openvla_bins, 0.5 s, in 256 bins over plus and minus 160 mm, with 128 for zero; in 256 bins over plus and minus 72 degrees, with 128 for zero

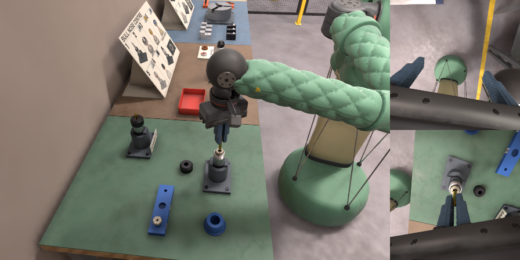R 70 21 706, 1 72 69, -91 29 -29, 6. L 683 8 563, 1 73 69, -94 -23 26, 110. Camera 677, -1 -73 -69

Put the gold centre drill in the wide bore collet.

128 135 134 128 128 128 0 128 128 128 128 128 128 255
